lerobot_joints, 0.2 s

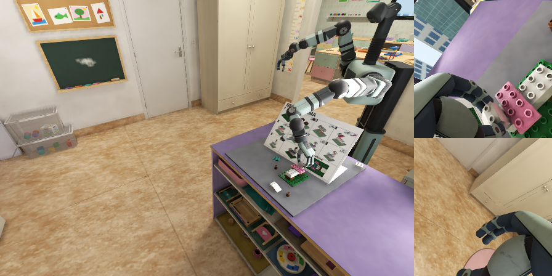R joints 157 -13 -9 103 19 -35 46, 523 -302 333, 0 0 -100, 50 -87 0, 47, tips 13 9 104, 20 69 105, 5 69 105, -8 34 55. L joints 104 36 16 54 75 -26 53, 427 574 82, 1 1 -100, 69 -73 0, 26, tips 13 -19 104, 20 -57 105, 6 -57 105, -8 -35 47. Torso joints 748. Base. Camera 702 1430 752, 22 -81 -55, -97 -24 -3
{"right_j1.pos": 157.4, "right_j2.pos": -13.5, "right_j3.pos": -9.3, "right_j4.pos": 102.7, "right_j5.pos": 18.9, "right_j6.pos": -34.7, "right_j7.pos": 45.7, "right_grip.pos": 58, "right_thumb_x.pos": 12.5, "right_thumb_y.pos": 9.4, "right_thumb_z.pos": 104.2, "right_index_x.pos": 19.8, "right_index_y.pos": 68.9, "right_index_z.pos": 105.4, "right_middle_x.pos": 5.2, "right_middle_y.pos": 68.9, "right_middle_z.pos": 104.9, "right_ring_x.pos": -8.5, "right_ring_y.pos": 34.0, "right_ring_z.pos": 55.3, "left_j1.pos": 104.1, "left_j2.pos": 36.0, "left_j3.pos": 16.2, "left_j4.pos": 53.7, "left_j5.pos": 74.6, "left_j6.pos": -25.8, "left_j7.pos": 53.1, "left_grip.pos": 32, "left_thumb_x.pos": 12.8, "left_thumb_y.pos": -18.8, "left_thumb_z.pos": 104.3, "left_index_x.pos": 19.9, "left_index_y.pos": -57.2, "left_index_z.pos": 105.4, "left_middle_x.pos": 5.7, "left_middle_y.pos": -57.4, "left_middle_z.pos": 105.1, "left_ring_x.pos": -8.4, "left_ring_y.pos": -35.2, "left_ring_z.pos": 47.2, "t1.pos": 748.3, "forward.pos": 0.0, "left.pos": 0.0, "turn_left.pos": 0.0}

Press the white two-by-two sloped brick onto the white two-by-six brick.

{"right_j1.pos": 157.4, "right_j2.pos": -13.5, "right_j3.pos": -9.3, "right_j4.pos": 102.7, "right_j5.pos": 18.9, "right_j6.pos": -34.7, "right_j7.pos": 45.7, "right_grip.pos": 59, "right_thumb_x.pos": 12.6, "right_thumb_y.pos": 9.5, "right_thumb_z.pos": 104.3, "right_index_x.pos": 19.7, "right_index_y.pos": 69.0, "right_index_z.pos": 105.4, "right_middle_x.pos": 5.1, "right_middle_y.pos": 69.4, "right_middle_z.pos": 104.8, "right_ring_x.pos": -8.5, "right_ring_y.pos": 34.0, "right_ring_z.pos": 55.3, "left_j1.pos": 103.9, "left_j2.pos": 35.9, "left_j3.pos": 16.2, "left_j4.pos": 53.3, "left_j5.pos": 74.5, "left_j6.pos": -26.0, "left_j7.pos": 52.9, "left_grip.pos": 14, "left_thumb_x.pos": 14.7, "left_thumb_y.pos": -43.4, "left_thumb_z.pos": 96.3, "left_index_x.pos": 18.0, "left_index_y.pos": -44.7, "left_index_z.pos": 102.1, "left_middle_x.pos": 4.9, "left_middle_y.pos": -44.9, "left_middle_z.pos": 100.1, "left_ring_x.pos": -8.3, "left_ring_y.pos": -35.2, "left_ring_z.pos": 47.2, "t1.pos": 748.3, "forward.pos": 0.0, "left.pos": 0.0, "turn_left.pos": 0.0}
